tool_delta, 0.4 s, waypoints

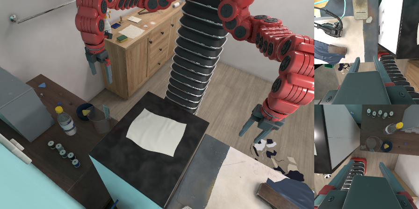R -200 538 586, 0 100 0, -85 0 53, 80. L 366 534 312, -1 100 -2, -87 0 49, 41. Camera 1102, 6 77 63, 100 -7 0

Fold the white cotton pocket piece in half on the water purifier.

R500501500500500500500 L587658496500504493485
